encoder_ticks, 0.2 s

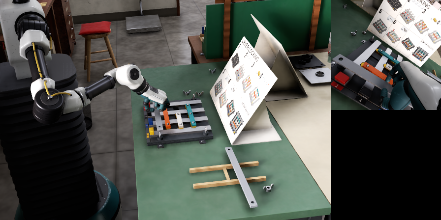R joints -12 61 123 37 -63 48, 422 -392 57, -1 11 -99, 97 -23 -3, 9, tips 17 30 108, 18 62 108, 7 45 63, -10 43 56, -22 41 51. Torso joints 327. Base. Camera 1 -1700 877, 28 81 -51, 93 -36 -5
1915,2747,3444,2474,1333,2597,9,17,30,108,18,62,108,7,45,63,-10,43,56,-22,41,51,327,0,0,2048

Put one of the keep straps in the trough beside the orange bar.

1915,2743,3436,2482,1342,2593,0,19,47,97,22,45,98,7,45,63,-10,43,56,-22,41,51,327,0,0,2048
